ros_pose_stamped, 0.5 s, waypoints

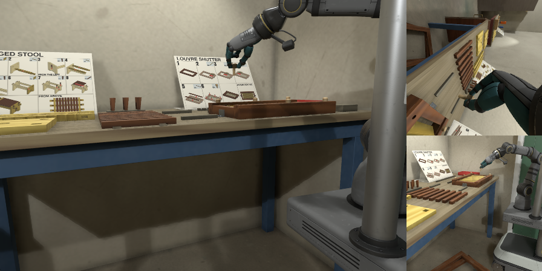R 340 258 963, 75 -10 -65, 14 99 0, 5, tips 13 26 105, 13 51 106, 5 37 56. Base. Camera -389 582 893, 94 -29 -17, -30 -95 -2
pose: {position: {x: 0.3399, y: 0.2583, z: 0.9634}, orientation: {x: 0.063, y: 0.906, z: -0.026, w: 0.417}}
gripper: {position: 0.0047}
thumb: {thumb_x: 0.0133, thumb_y: 0.0263, thumb_z: 0.1050}
index: {index_x: 0.0130, index_y: 0.0507, index_z: 0.1058}
middle: {middle_x: 0.0051, middle_y: 0.0367, middle_z: 0.0561}
base: {forward: 0.0000, left: 0.0000, turn_left: 0.000}

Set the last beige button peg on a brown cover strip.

pose: {position: {x: 0.3728, y: 0.2066, z: 0.9228}, orientation: {x: 0.130, y: 0.912, z: -0.045, w: 0.386}}
gripper: {position: 0.0000}
thumb: {thumb_x: 0.0123, thumb_y: 0.0323, thumb_z: 0.1029}
index: {index_x: 0.0138, index_y: 0.0443, index_z: 0.1040}
middle: {middle_x: 0.0050, middle_y: 0.0367, middle_z: 0.0564}
base: {forward: -0.0001, left: 0.0000, turn_left: 0.001}
